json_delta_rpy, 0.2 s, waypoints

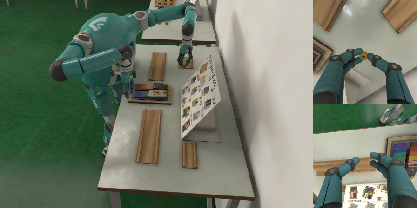R 434 -246 1001, 1 1 -100, -57 82 0, 23, tips 0 -21 145, 12 19 146, -12 20 147. L 435 248 951, 1 1 -100, 24 97 1, 9, tips 0 13 144, 12 -13 146, -12 -13 145. Base. Camera 1231 -955 1813, -50 58 -64, 75 66 1

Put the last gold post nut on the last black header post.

{"right": {"position": {"x": -0.6, "y": 0.1, "z": -3.4}, "rotation": {"roll": 0.0, "pitch": 0.3, "yaw": 0.0}, "thumb": {"thumb_x": 0.0, "thumb_y": -0.4, "thumb_z": 0.2}, "index": {"index_x": 0.0, "index_y": 0.6, "index_z": -0.4}, "middle": {"middle_x": 0.0, "middle_y": 0.5, "middle_z": -0.1}}, "left": {"position": {"x": -2.9, "y": -42.3, "z": 0.0}, "rotation": {"roll": -0.4, "pitch": 0.3, "yaw": 3.6}, "grip": 0.00, "thumb": {"thumb_x": 0.0, "thumb_y": -6.0, "thumb_z": -2.3}, "index": {"index_x": 0.0, "index_y": 5.6, "index_z": -2.4}, "middle": {"middle_x": 0.0, "middle_y": 5.7, "middle_z": -2.0}}, "base": {"forward": -0.2, "left": 0.1, "turn_left": 0.0}}
